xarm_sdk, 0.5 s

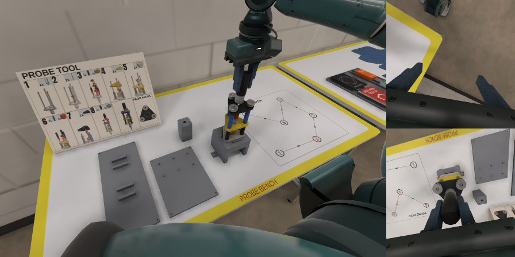R 430 -344 1089, 0 0 -100, 1 100 0, 28. L 278 360 967, 0 -1 -100, -29 96 0, 110. Base. Head -26 46. Camera 102 -35 1357, 63 -30 -72, -43 -90 0
right.set_servo_cartesian([430.4, -344.5, 1088.9, -179.8, 0.0, 179.5])
right.set_gripper_position(219)
left.set_servo_cartesian([278.0, 360.4, 967.3, -179.7, -0.1, -163.1])
left.set_gripper_position(850)
base.move(0.0, 0.0, 0.0)
head.move(-25.8, 45.7)

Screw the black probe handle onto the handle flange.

right.set_servo_cartesian([431.1, -343.9, 1086.4, -179.8, 0.1, 179.5])
right.set_gripper_position(11)
left.set_servo_cartesian([277.9, 360.5, 967.3, -179.7, -0.1, -163.1])
